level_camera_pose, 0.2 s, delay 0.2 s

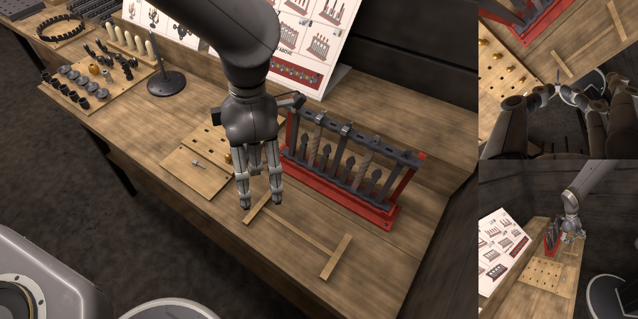R -5 489 381, 0 100 -1, 17 -1 -98, 7, tips 0 -18 175, 30 96 176, 0 13 178, -30 95 177. Base. Camera 668, -5 79 62, 100 6 0
R499622345500600499517499402007t500500500i500500500m500500500r500500500 B500500500

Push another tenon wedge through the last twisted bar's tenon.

R517616336501600499546499411000t500505498m500492497
